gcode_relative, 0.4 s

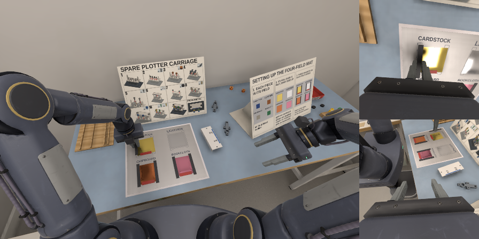R 294 -306 170, -1 73 -68, 100 0 -1, 65. L 438 179 33, 1 -6 -100, 17 -98 6, 12. Base. Head -3 50. Camera 49 -5 665, 64 -3 -77, -5 -100 0

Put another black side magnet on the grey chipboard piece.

T2 G91 G1 X0.4 Y-0.7 Z-11.3 A0.0 B0.0 C0.0 S9.1
